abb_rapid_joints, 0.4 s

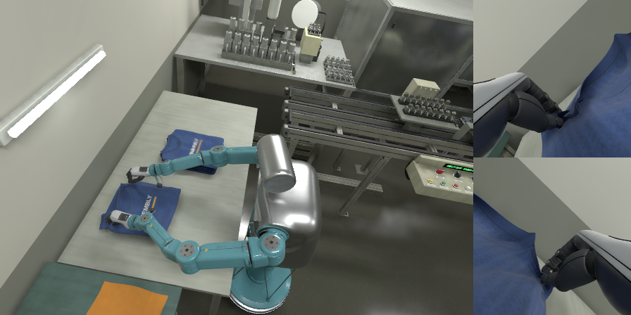R joints 80 9 -74 35 13 -18 58, 817 -115 43, 52 9 -85, 83 15 53, 0, tips 14 38 125, 21 51 126, 3 47 124. L joints 88 17 -99 54 8 -34 92, 793 133 47, 53 -2 -85, -85 4 -53, 0, tips 13 -37 126, 21 -51 126, 4 -54 127. Torso joints 224. Base. Camera 271 672 1219, 1 -69 -73, -98 -15 13
T_ROB_R: MoveAbsJ [79.6,8.6,-74.0,35.5,13.3,-18.4,58.0], vmax, fine, tool0;
T_ROB_R: g_MoveTo 0.0;
T_ROB_R: Set_thumb [14.4,38.4,124.6];
T_ROB_R: Set_index [20.7,51.3,125.8];
T_ROB_R: Set_middle [3.3,47.5,124.4];
T_ROB_L: MoveAbsJ [88.1,16.7,-99.5,54.1,8.1,-34.3,91.8], vmax, fine, tool0;
T_ROB_L: g_MoveTo 0.2;
T_ROB_L: Set_thumb [12.8,-37.3,125.5];
T_ROB_L: Set_index [20.9,-51.0,125.8];
T_ROB_L: Set_middle [4.4,-53.8,126.8];
Set_torso [224.1];
Set_base [0.0,0.0,0.0];

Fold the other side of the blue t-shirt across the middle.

T_ROB_R: MoveAbsJ [79.6,8.5,-74.0,35.4,13.2,-18.4,58.0], vmax, fine, tool0;
T_ROB_R: g_MoveTo 36.7;
T_ROB_R: Set_thumb [14.9,19.7,124.3];
T_ROB_R: Set_index [21.1,72.0,126.0];
T_ROB_R: Set_middle [4.4,70.6,124.7];
T_ROB_L: g_MoveTo 37.4;
T_ROB_L: Set_thumb [15.3,-20.0,124.2];
T_ROB_L: Set_index [20.8,-73.1,125.8];
T_ROB_L: Set_middle [4.2,-72.0,124.9];
Set_base [-0.1,0.0,0.0];
